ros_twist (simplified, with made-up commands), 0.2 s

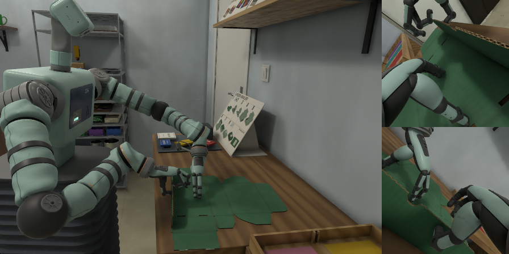R 456 -159 861, 42 0 -91, 91 1 42, 29, tips 13 11 91, 13 67 91, 5 37 62. L 511 -53 815, 0 1 -100, -5 100 1, 81, tips 13 11 103, 18 -88 105, 3 -89 105. Camera 490 -896 1276, 0 96 -27, 100 1 2

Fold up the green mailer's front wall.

right_twist: {linear: {x: 0.026, y: 0.001, z: -0.002}, angular: {x: 0.00, y: 0.00, z: 0.00}}
right_gripper: {position: 0.028}
right_thumb: {thumb_x: 0.000, thumb_y: 0.000, thumb_z: 0.000}
right_index: {index_x: 0.000, index_y: 0.000, index_z: 0.000}
right_middle: {middle_x: 0.000, middle_y: 0.000, middle_z: 0.000}
left_twist: {linear: {x: 0.000, y: 0.000, z: 0.000}, angular: {x: 0.00, y: 0.00, z: 0.00}}
left_gripper: {position: 0.081}
left_thumb: {thumb_x: 0.000, thumb_y: 0.000, thumb_z: 0.000}
left_index: {index_x: 0.000, index_y: 0.000, index_z: 0.000}
left_middle: {middle_x: 0.000, middle_y: 0.000, middle_z: 0.000}
